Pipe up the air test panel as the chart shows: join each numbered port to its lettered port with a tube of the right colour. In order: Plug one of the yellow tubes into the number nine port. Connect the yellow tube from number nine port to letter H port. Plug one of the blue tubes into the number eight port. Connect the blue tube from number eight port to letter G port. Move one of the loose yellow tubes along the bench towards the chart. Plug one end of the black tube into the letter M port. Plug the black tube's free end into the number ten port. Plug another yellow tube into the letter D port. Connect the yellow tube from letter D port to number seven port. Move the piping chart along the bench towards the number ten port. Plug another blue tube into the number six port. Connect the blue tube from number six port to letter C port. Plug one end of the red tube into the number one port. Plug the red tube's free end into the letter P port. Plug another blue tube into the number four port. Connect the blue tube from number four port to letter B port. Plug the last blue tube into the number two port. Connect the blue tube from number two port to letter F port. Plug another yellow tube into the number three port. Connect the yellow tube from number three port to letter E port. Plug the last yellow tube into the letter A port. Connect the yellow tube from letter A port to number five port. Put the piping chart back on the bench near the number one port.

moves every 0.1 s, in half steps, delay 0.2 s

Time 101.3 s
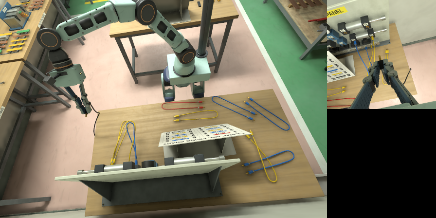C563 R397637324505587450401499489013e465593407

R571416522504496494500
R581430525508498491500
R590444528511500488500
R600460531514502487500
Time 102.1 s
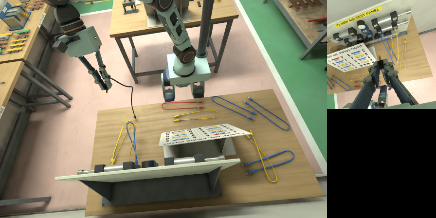C563 R432611335516591462401513490013e482584412

R601530499525492493500
R587548476523488500500
R560566452511488502500
R536578439499492503500
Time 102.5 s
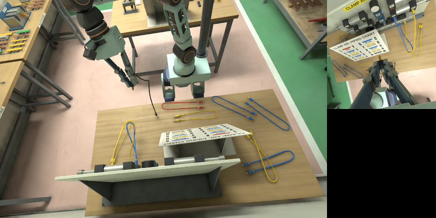C563 R455616337523595478403521490013e492581414

R515584433490498501500
R504584431483502500500
R497584429478504499500
R492586427476506498500
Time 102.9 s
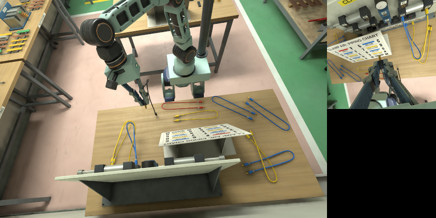C563 R462633323523595478403520485013e493581411

R489582425477506493500e471510489
R487578426479508488500
R487574426483510481500
R491570425488510472500
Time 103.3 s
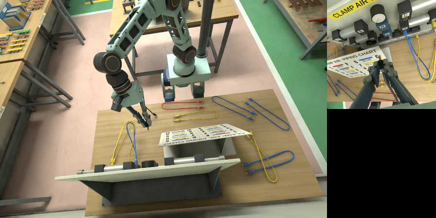C563 R461651307526589464404522485013e489583408

R491560429493510468500
R491548437497508465500
R495536449498508465500
R494528458500508468500
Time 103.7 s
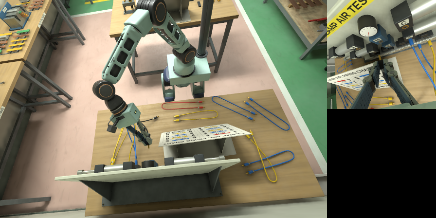C563 R460666292541580457409541489013e475590399

R496514476500504481500
hold
hold
hold
